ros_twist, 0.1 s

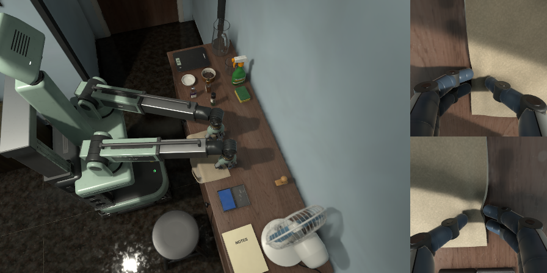R 628 -342 817, -1 0 -100, 100 1 -1, 23, tips 0 -24 145, 12 15 147, -12 18 146. L 622 -169 818, 0 0 -100, -100 0 0, 17, tips 0 18 145, 12 -15 147, -12 -17 146. Camera 397 -777 2134, 12 43 -89, 96 -27 0

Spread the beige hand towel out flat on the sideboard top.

right_twist: {linear: {x: -0.013, y: 0.001, z: 0.000}, angular: {x: 0.00, y: 0.00, z: 0.00}}
right_gripper: {position: 0.022}
right_thumb: {thumb_x: 0.000, thumb_y: 0.000, thumb_z: 0.000}
right_index: {index_x: 0.000, index_y: -0.014, index_z: 0.000}
right_middle: {middle_x: 0.000, middle_y: -0.010, middle_z: 0.002}
left_twist: {linear: {x: -0.013, y: 0.000, z: 0.001}, angular: {x: 0.00, y: 0.00, z: 0.00}}
left_gripper: {position: 0.008}
left_thumb: {thumb_x: 0.000, thumb_y: -0.013, thumb_z: 0.000}
left_index: {index_x: 0.000, index_y: 0.014, index_z: 0.000}
left_middle: {middle_x: 0.000, middle_y: 0.011, middle_z: 0.000}
